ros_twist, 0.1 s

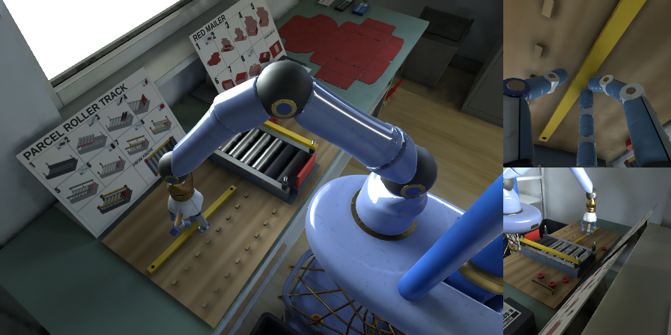R 488 254 34, 0 -1 -100, 100 -6 0, 22, tips 0 -36 147, 10 4 146, -9 4 146. Base. Camera 78 549 900, 35 -50 -79, -82 -57 0

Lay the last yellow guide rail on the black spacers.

twist: {linear: {x: 0.002, y: -0.004, z: -0.031}, angular: {x: 0.00, y: 0.00, z: 0.00}}
gripper: {position: 0.023}
thumb: {thumb_x: 0.000, thumb_y: 0.000, thumb_z: 0.000}
index: {index_x: 0.000, index_y: 0.000, index_z: 0.000}
middle: {middle_x: 0.000, middle_y: 0.000, middle_z: 0.000}
cmd_vel: {linear: {x: 0.000, y: 0.000}, angular: {z: 0.00}}
